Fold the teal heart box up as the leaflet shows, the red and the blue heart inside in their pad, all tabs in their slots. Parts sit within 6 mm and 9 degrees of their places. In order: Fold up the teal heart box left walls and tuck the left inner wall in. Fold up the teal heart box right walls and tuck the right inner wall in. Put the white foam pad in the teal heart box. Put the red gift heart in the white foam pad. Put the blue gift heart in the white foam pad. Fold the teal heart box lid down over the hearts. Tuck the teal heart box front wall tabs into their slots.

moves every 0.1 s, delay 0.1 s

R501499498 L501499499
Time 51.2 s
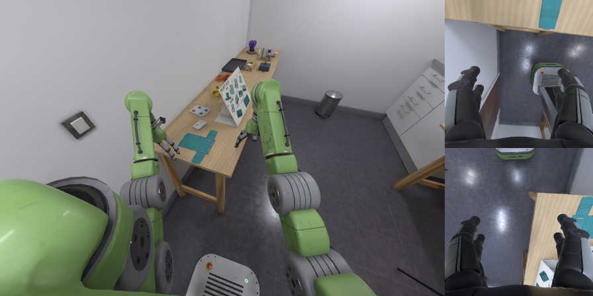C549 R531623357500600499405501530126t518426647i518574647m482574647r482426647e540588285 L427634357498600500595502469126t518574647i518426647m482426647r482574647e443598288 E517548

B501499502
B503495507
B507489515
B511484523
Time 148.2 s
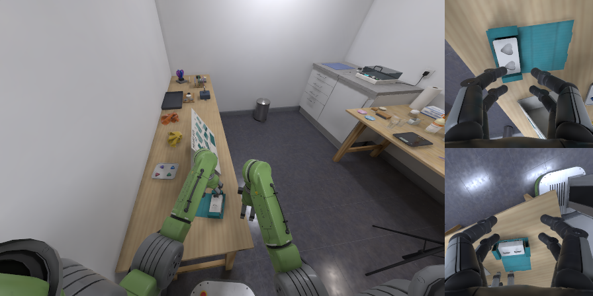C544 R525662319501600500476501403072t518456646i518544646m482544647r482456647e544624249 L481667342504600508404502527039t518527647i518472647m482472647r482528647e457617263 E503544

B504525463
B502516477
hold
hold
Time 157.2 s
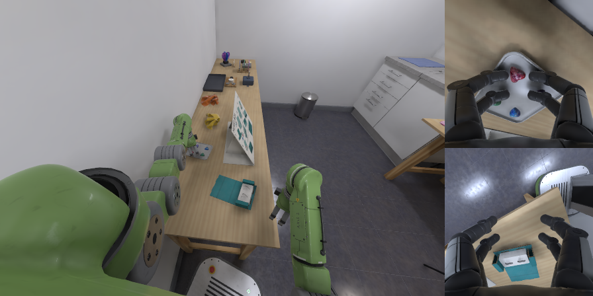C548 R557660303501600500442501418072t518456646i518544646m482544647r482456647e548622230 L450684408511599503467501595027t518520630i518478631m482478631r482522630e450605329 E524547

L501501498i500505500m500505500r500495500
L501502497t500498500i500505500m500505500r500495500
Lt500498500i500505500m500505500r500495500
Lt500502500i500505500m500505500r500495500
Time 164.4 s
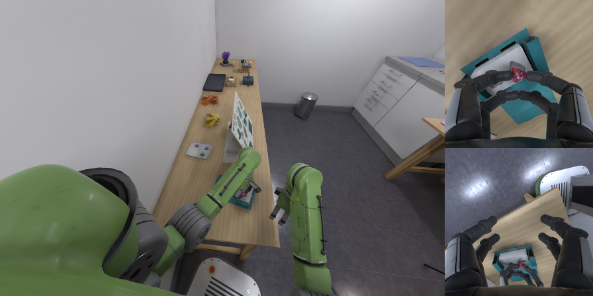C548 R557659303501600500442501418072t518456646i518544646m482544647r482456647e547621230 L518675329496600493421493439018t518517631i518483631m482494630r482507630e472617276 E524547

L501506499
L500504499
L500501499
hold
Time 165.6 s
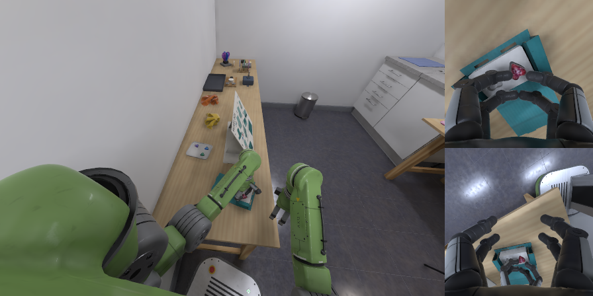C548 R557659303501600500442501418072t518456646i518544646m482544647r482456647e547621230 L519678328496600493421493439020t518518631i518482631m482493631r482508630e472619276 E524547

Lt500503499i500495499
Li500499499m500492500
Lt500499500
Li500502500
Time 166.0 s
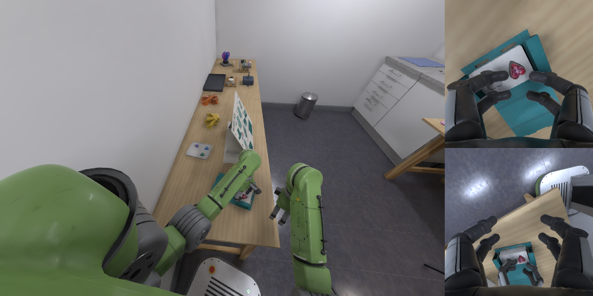C548 R557659303501600500442501418072t518456646i518544646m482544647r482456647e547621230 L519678328496600493421493439029t518522630i518477630m482479631r482521630e472619276 E524547

Li500501500m500499500
L499497500
L498493500t500501500i500499500m500499500r500501500
L498488500
L498485500t500502500i500498500m500498500r500502500
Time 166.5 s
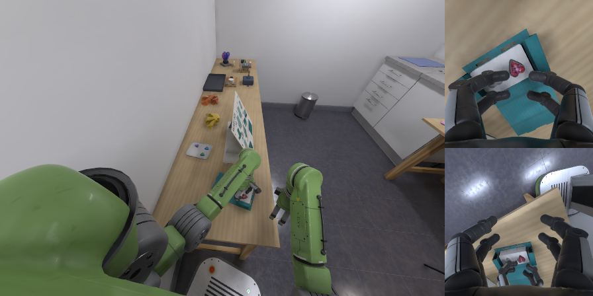C548 R557659303501600500442501418072t518456646i518544646m482544647r482456647e547621230 L518676328496600493421493439028t518522631i518478630m482478631r482522631e472618276 E524547

L497483500i500499500
L497483500
L498489500
hold
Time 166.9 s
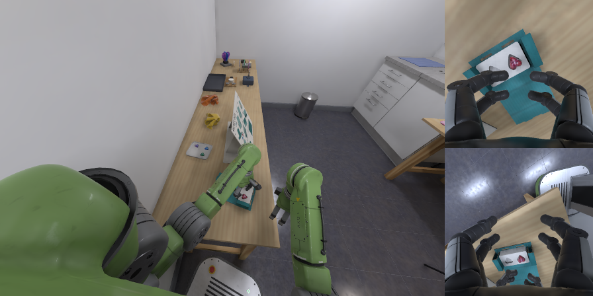C548 R557659303501600500442501418072t518456646i518544646m482544647r482456647e547621230 L518669329496600493421493439031t518524631i518477630m482476631r482524631e472615276 E524547

hold
hold
L504506498504500509500t500494500i500505500m500505500r500495500
L508513497508500516500
L507513497507501511500i500505500m500505500r500495500
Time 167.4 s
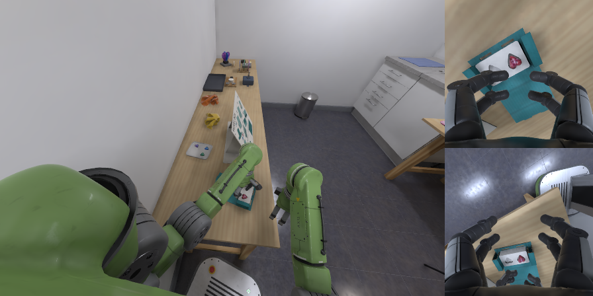C548 R557659303501600500442501418072t518456646i518544646m482544647r482456647e548621230 L518670329491599495422490438029t518522631i518477630m482477631r482523631e474614277 E524547

L503510498t500497500i500505500m500505500r500495500
L499509498i500505500m500505500r500495500
L499508499500500500500t500498500i500505500m500505500r500495500
L499506499t500497500i500505500m500505500r500495500
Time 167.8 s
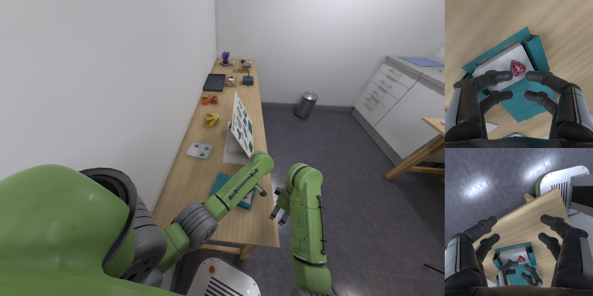C548 R557659303501600500442501418072t518456646i518544646m482544647r482456647e547621230 L519675328481598501423486438017t518517631i518484630m482484631r482516631e476616276 E524547

L500504499t500496500i500505500m500505500r500495500
L501503499t500496500m500504500r500496500
L501502499t500499500i500500501
L501502498t500499498i500502498m500502498r500498498
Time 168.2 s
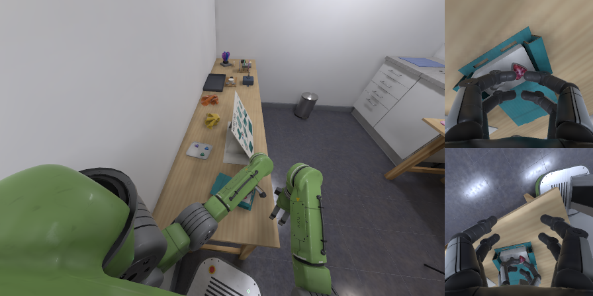C548 R557659303501600500442501418072t518456646i518544646m482544647r482456647e547621230 L520677328481598501423486438009t518514631i518489630m482489631r482511631e477617277 E524547

L501503498i500503498m500502498r500498498
L500503499t500498499i500504498m500503498r500497498
L499503499
hold
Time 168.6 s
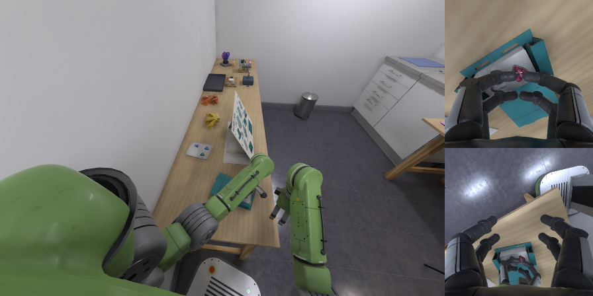C548 R557659303501600500442501418072t518456646i518544646m482544647r482456647e547621231 L520677328481598501423486438006t518513629i518490629m482492629r482508629e477617277 E524547

L498503499i500502500r500499500
hold
Li500501501m500501500
hold
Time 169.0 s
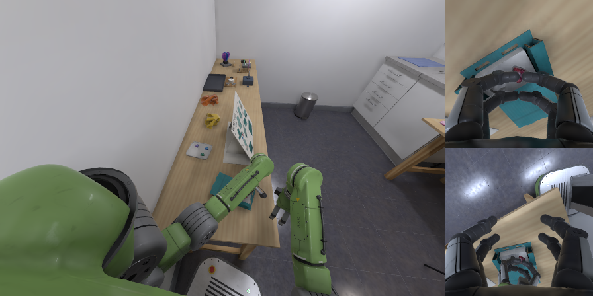C548 R557659303501600500442501418072t518456646i518544646m482544647r482456647e547621231 L520678328481598501423486438002t518511628i518493628m482493629r482507629e477617277 E524547

Lt500499501r500499500
hold
L499497499m500502500
L498490499m500501500
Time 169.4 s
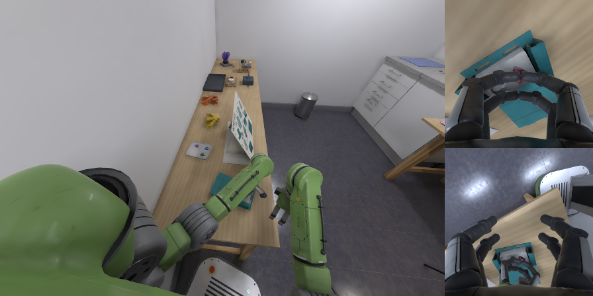C548 R557659303501600500442501418072t518456646i518544646m482544647r482456647e547621231 L520678328481598501423486438000t518510628i518494628m482493629r482507629e477617277 E524547

L499482499t500503501i500496501m500497500r500503500
L500478499t500510502i500488502m500488501r500511501
L499485499t500514503i500483502m500484502r500516502
L499494499i500486501m500486501r500514501
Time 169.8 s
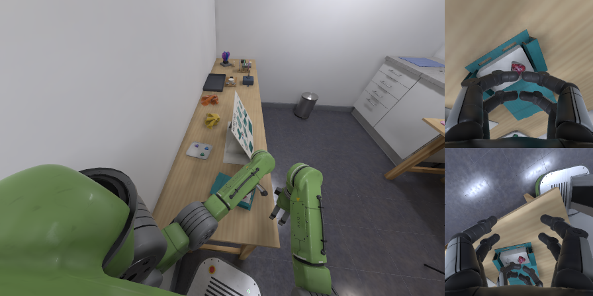C548 R557659303501600500442501418072t518456646i518544646m482544647r482456647e547621230 L520671328481598501423486438008t518514630i518490629m482490629r482510629e477614276 E524547

hold
Lt500502500r500504500
Lt500500499
hold
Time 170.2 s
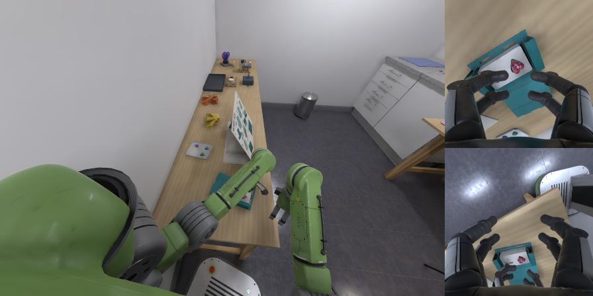C548 R557659303501600500442501418072t518456646i518544646m482544647r482456647e547621230 L520670328481598501423486438033t518525632i518476630m482476630r482524630e477613277 E524547

L500500500501501499500t500500499
L500502505503508496500
L499504510505517494500
L499505512506521492500
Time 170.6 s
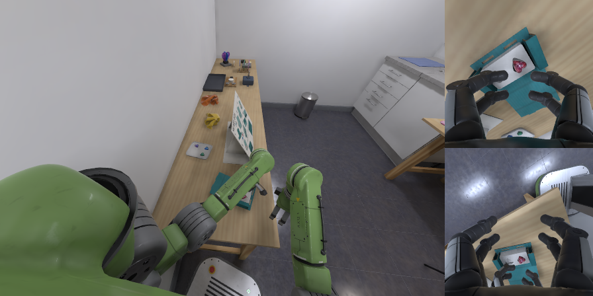C548 R557659303501600500442501418072t518456646i518544646m482544647r482456647e547621230 L520671330485599505417490445033t518525631i518476630m482476630r482524631e476615276 E524547

L499507512507520492500
L499508509506514494500
L499509505503508497500
L500510501501504499500
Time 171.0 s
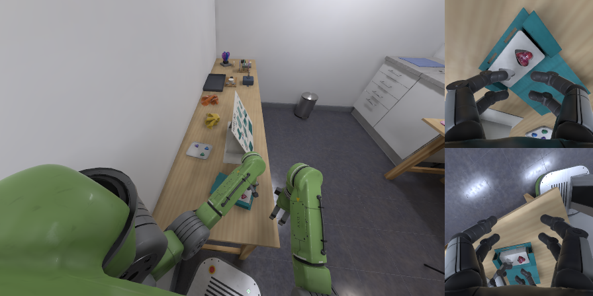C548 R557659303501600500442501418072t518456646i518544646m482544647r482456647e548621230 L520674336497599516406502467033t518525631i518476630m482476630r482524631e471622272 E524547

L500509499
L502506498
L503502498
L504499498
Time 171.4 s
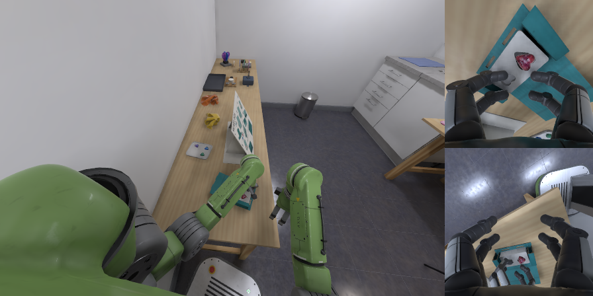C548 R557659303501600500442501418072t518456646i518544646m482544647r482456647e547621230 L521678335498599516405503469033t518525631i518476630m482476630r482524631e471624272 E524547

L504499498
L504500499
L504500499
L503499498
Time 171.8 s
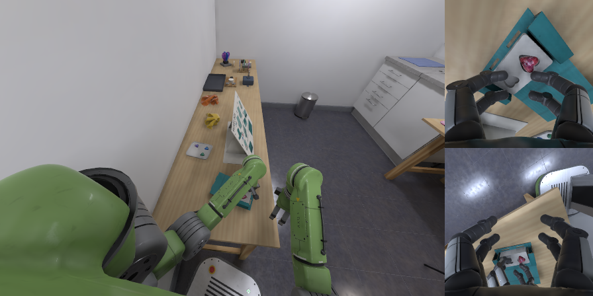C548 R557659303501600500442501418072t518456646i518544646m482544647r482456647e547621230 L523678335498599516405503469033t518525631i518476630m482476630r482524631e472624272 E524547

L501498498
L498495499
L496491499
L497487496
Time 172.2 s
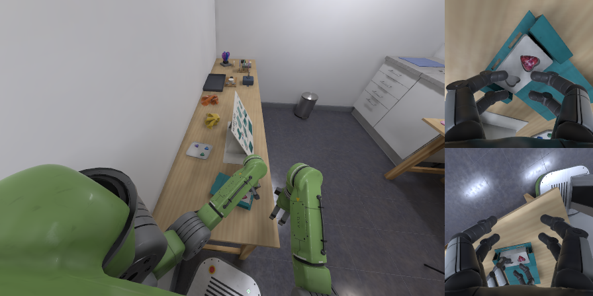C548 R557659303501600500442501418072t518456646i518544646m482544647r482456647e547621230 L523676335498599516405503469033t518525631i518476630m482476630r482524631e472624272 E524547

L498484492
L499484489
L499485489
L499491493
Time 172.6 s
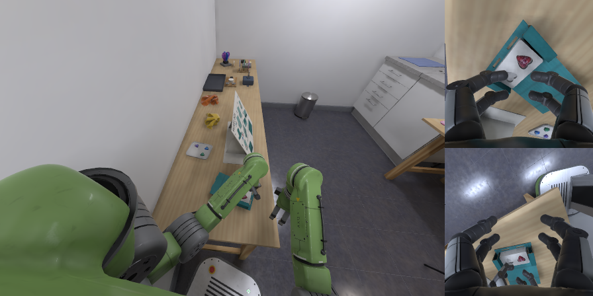C548 R557659303501600500442501418072t518456646i518544646m482544647r482456647e547621230 L522670332498599516405503469033t518525631i518476630m482476630r482524631e470621271 E524547

L499497497
hold
hold
L486496507500504499500
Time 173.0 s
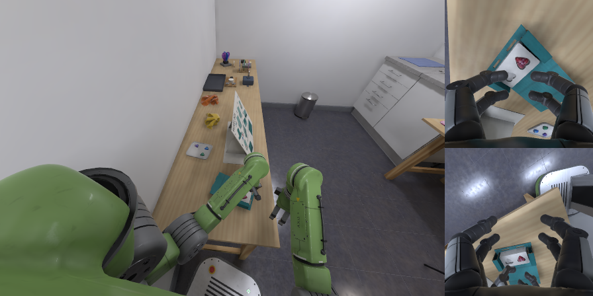C548 R557659303501600500442501418072t518456646i518544646m482544647r482456647e547621231 L522669330498599516405503469033t518525631i518476630m482476630r482524631e470620270 E524547

L470491516501508499500
L459489522502511500500
L454487525502513501500
L451486527501514501500
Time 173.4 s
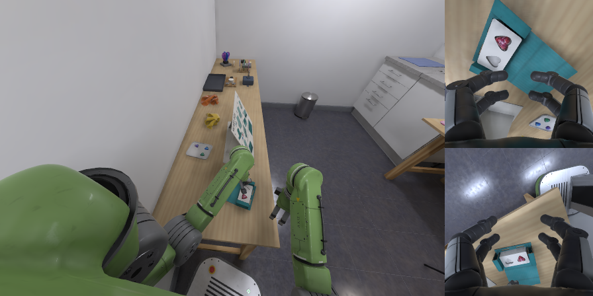C548 R557659303501600500442501418072t518456646i518544646m482544647r482456647e547621231 L509665339501598518402504482033t518525631i518476630m482476630r482524631e466621269 E524547

L450486528501514501500
L452488530502514500500
L454489533503515500500
L459492538503515501500
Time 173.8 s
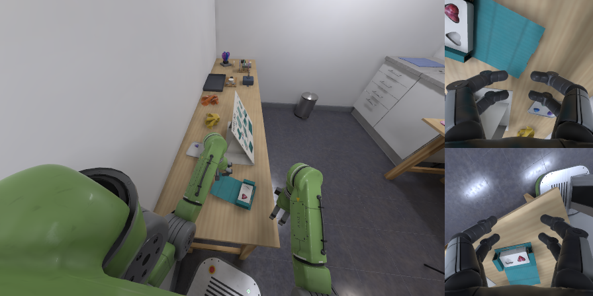C548 R557659303501600500442501418072t518456646i518544646m482544647r482456647e548621231 L488660352506598519400505504033t518525631i518476630m482476630r482524631e462621271 E524547

L465496543502515501500
L474501547502515501500
L482503548503514501500
L489506549503514501500
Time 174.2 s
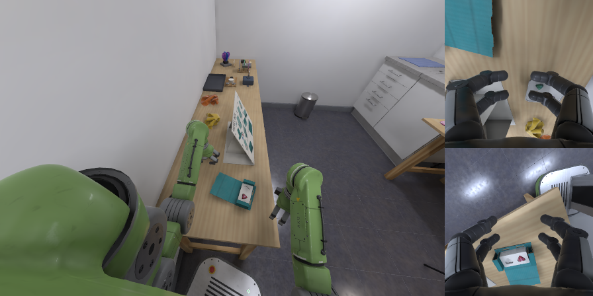C548 R557659303501600500442501418072t518456646i518544646m482544647r482456647e548621230 L474659372510598519404505527033t518525631i518476630m482476630r482524631e460621285 E524547

L494508549503513501500
L497509550503512500500
L498510550503512500500
L499511551503513500500
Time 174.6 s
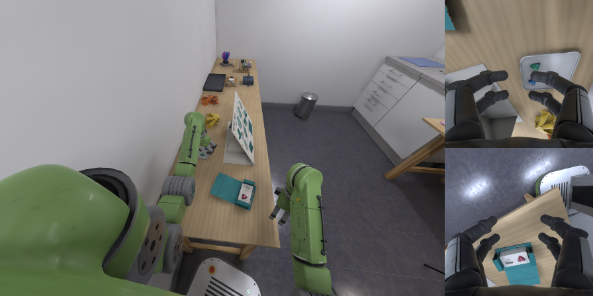C548 R557659303501600500442501418072t518456646i518544646m482544647r482456647e548621230 L472663394514597518411504546033t518525631i518476630m482476630r482524631e460617304 E524547

L499511549503512500500
L499514541503510500500
L500517530503507500500
L501520515503504501500
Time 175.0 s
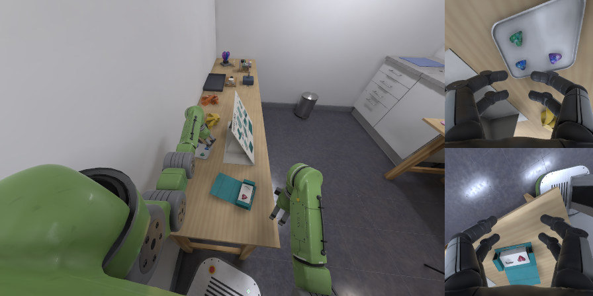C548 R557659302501600500442501418072t518456646i518544646m482544647r482456647e548621230 L471670414517597517420504561033t518525631i518476630m482476630r482524631e459607323 E524547

L501520504502501501500
L502513499
hold
L502500498
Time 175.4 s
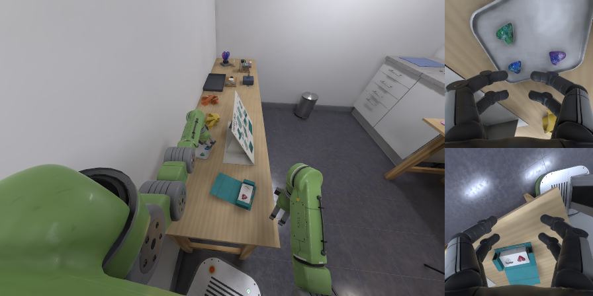C548 R557659302501600500442501418072t518456646i518544646m482544647r482456647e548621230 L471677417517597518422502562033t518525631i518476630m482476630r482524631e459606327 E524547

hold
hold
hold
L501498498
L502498498
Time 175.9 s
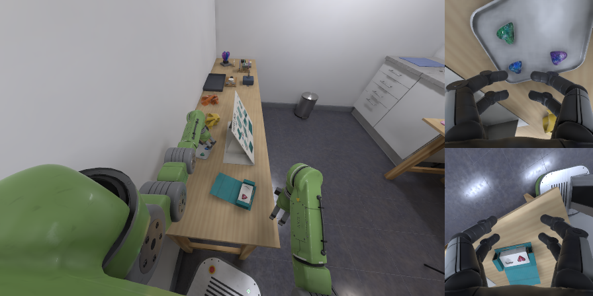C548 R557659302501600500442501418072t518456646i518544646m482544647r482456647e548621230 L471677417517597519422502562033t518525631i518476630m482476630r482524631e459606327 E524547

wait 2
L500499498
hold
L501502498
L503507499500499500500
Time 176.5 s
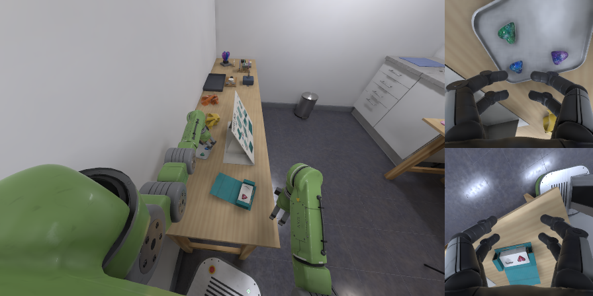C548 R557659302501600500442501418072t518456646i518544646m482544647r482456647e548621230 L471677417517597519422502562033t518525631i518476630m482476630r482524631e459606327 E524547

L503510500500498500500
L502508500
L501507499
L501506499
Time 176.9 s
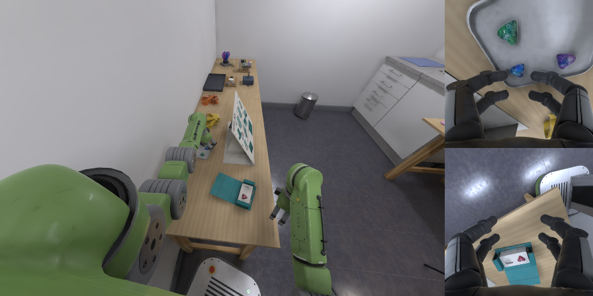C548 R557659302501600500442501418072t518456646i518544646m482544647r482456647e548621230 L472681417517597519420502561033t518525631i518476630m482476630r482524631e460606328 E524547

L501504498
hold
hold
hold
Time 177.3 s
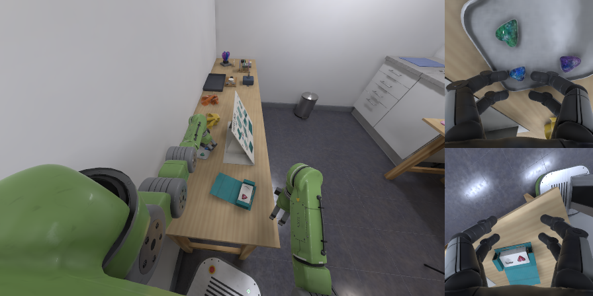C548 R557659303501600500442501418072t518456646i518544646m482544647r482456647e548621230 L473683417517597519421502561033t518525631i518476630m482476630r482524631e460606328 E524547

L500500499i500499501
L500501499t500495500i500504501m500505500r500495500
hold
Li500504500m500505500r500495500
Lt500497500i500505500m500505500r500495500
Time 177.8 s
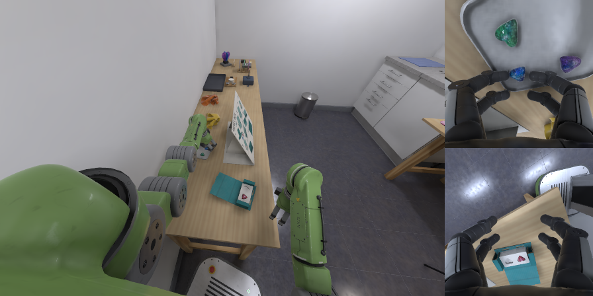C548 R557659303501600500442501418072t518456646i518544646m482544647r482456647e548621230 L473683417517597519420502561026t518521631i518479630m482479630r482521631e460606329 E524547

Li500505500m500505500r500495500
Lt500498500m500505500r500495500
Lt500500501i500500501m500505500r500495500
L501501498t500502500i500499500m500505500r500495500
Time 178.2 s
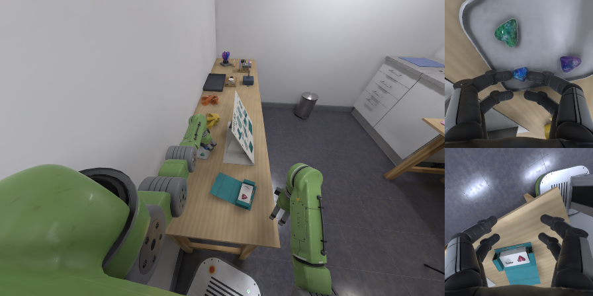C548 R557659303501600500442501418072t518456646i518544646m482544647r482456647e548621230 L473683417517597519420502561019t518518630i518483630m482484630r482516631e460606329 E524547

Lm500505500r500495500
L500502499m500505500r500495500
Lm500505500r500495500
Lm500505500r500495500
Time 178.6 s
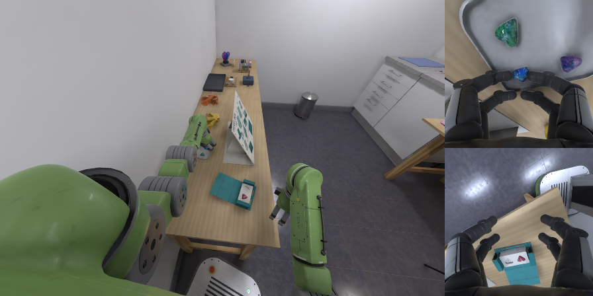C548 R557659303501600500442501418072t518456646i518544646m482544647r482456647e548621230 L473683418517597519421502561021t518519630i518483630m482490631r482510631e460605329 E524547

Lt500498500m500501499r500499499
Lt500495500i500504499m500503498r500497498
L501502498
Lr500497498
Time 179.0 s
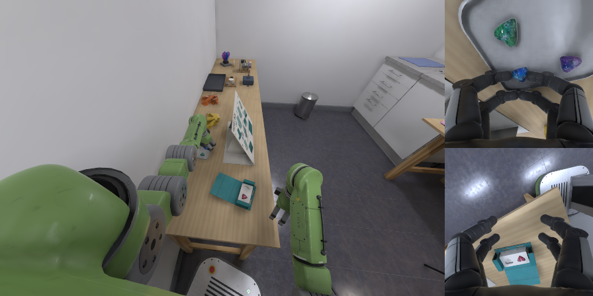C548 R557659303501600500442501418072t518456646i518544646m482544647r482456647e548621230 L473683418517597519421502561019t518517630i518483630m482493630r482507630e460605329 E524547

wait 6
L500500498
L500497498
L501494498
L501489498i500505498
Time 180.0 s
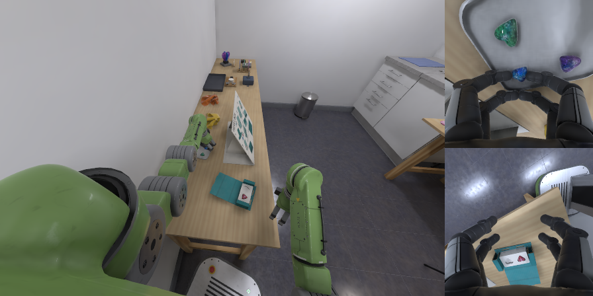C548 R557659303501600500442501418072t518456646i518544646m482544647r482456647e548621230 L473683417517597519421502561018t518517631i518483630m482494630r482507630e460605329 E524547

L501484499r500498499
L500481497501499500500
L500477494501497500500
L500478488500494499500
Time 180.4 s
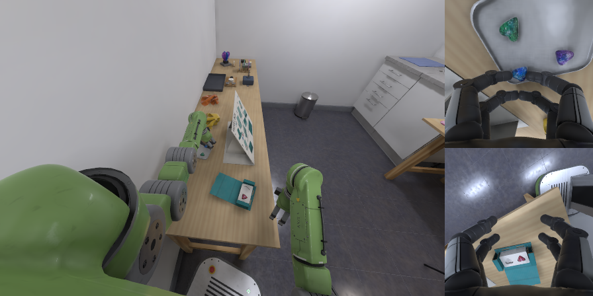C548 R557659302501600500442501418072t518456646i518544646m482544647r482456647e548621230 L473677417516597520420501560018t518517631i518483630m482494630r482507630e460606327 E524547

L501483481500489499500
L501489474500484499500
L502494471500482498500t500497499i500504499m500503499r500497499
L502497471501482498500t500498499i500502500m500504499r500496499
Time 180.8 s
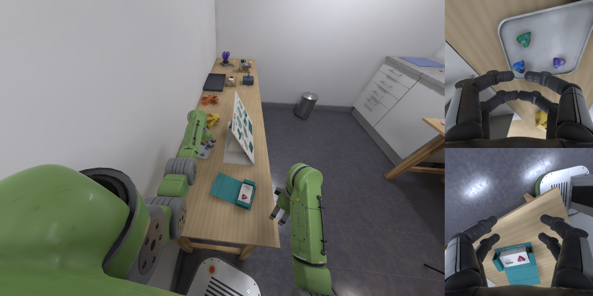C548 R557659302501600500442501418072t518456646i518544646m482544647r482456647e548621230 L473670410514596523411502546013t518515630i518486629m482494630r482507630e460612317 E524547

L500499500500501500500t500497501i500500502m500501501r500499501
Lt500495501i500503502m500502501r500498501
Lt500495501i500504501
Lt500495500i500505500r500497499
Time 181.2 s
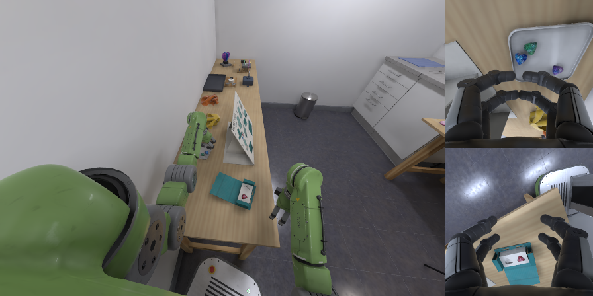C548 R557659303501600500442501418072t518456646i518544646m482544647r482456647e548621231 L473669407514596525409503541008t518512630i518488630m482493631r482507631e460614315 E524547

Lt500495500i500505500
Lt500501500i500501500m500498499r500502499
L501499498498491499500t500508500i500494500m500492499r500508499
L502500498496479497500t500513500i500488500m500487499r500513499
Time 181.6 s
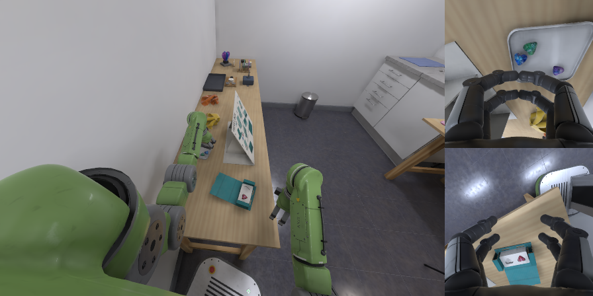C548 R557659303501600500442501418072t518456646i518544646m482544647r482456647e548621230 L472669407514596524409503541000t518507631i518492631m482493632r482507632e460614314 E524547

L502501498493469495500t500515501i500484500m500484499r500516499
L502502497491461493500t500511501
L502501497491457493500m500493500
L502501496491456493500t500502500
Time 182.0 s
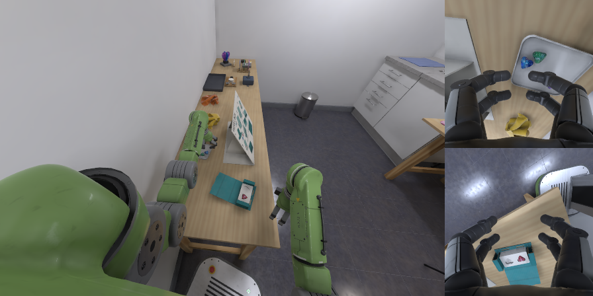C548 R557659303501600500442501418072t518456646i518544646m482544647r482456647e548621230 L473670405511597520401512497029t518523632i518478631m482478630r482522630e461611316 E524547

L502502496491456492500t500500499
L502505496490456492500
L501506496490456492500
L501507496490456493500e498492509
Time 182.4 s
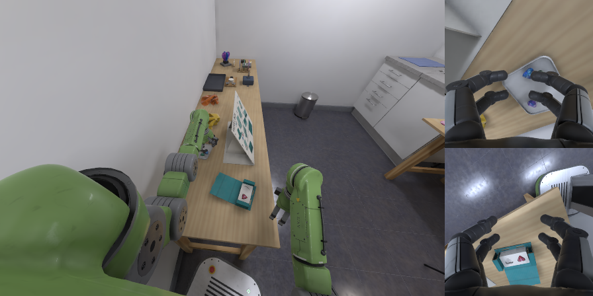C548 R557659303501600500442501418072t518456646i518544646m482544647r482456647e548621230 L474672403511599512426516435034t518525631i518475631m482476631r482525630e462605320 E524547

L501507497491456493500e497498508
Re500499501 L502508497491457492500e496502506
L502507496492462493500
L501505497493469495500
